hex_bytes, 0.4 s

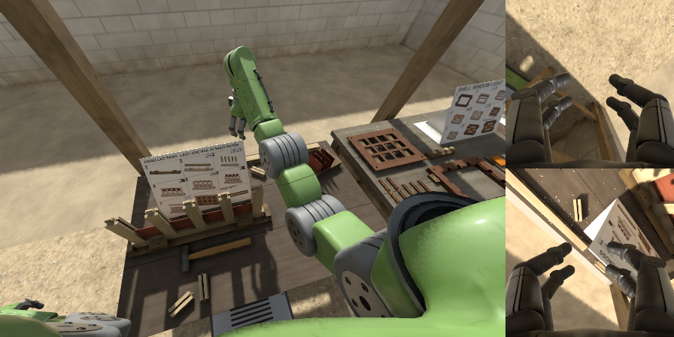R -35 484 562, 1 100 1, -46 1 -89, 46, tips 18 -31 146, 18 31 147, -18 31 147, -18 -31 147. L -717 791 -39, -15 99 1, -85 -13 51, 50, tips 18 33 147, 18 -33 146, -18 -33 146, -18 33 147. Base. Head -14 53. Camera 1544, 0 80 61, 100 -1 0

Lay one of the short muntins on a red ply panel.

8317D58077F87F7800A228008008008008008008008008008008008007E37E67D17F48088009A780080080080080080080080080080080080081249882C800800
